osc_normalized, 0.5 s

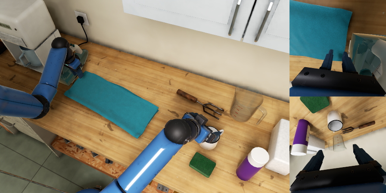R 734 52 240, 65 27 -71, -38 93 0, 94. L 311 649 72, 8 6 -99, -62 79 0, 31. Camera 434 -278 1001, 14 57 -81, 94 -33 -6

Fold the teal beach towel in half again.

[0.000, 0.000, 0.000, 0.000, 0.000, 0.000, -1.00, 0.025, 0.009, -0.248, 0.013, 0.000, 0.002, 0.34]
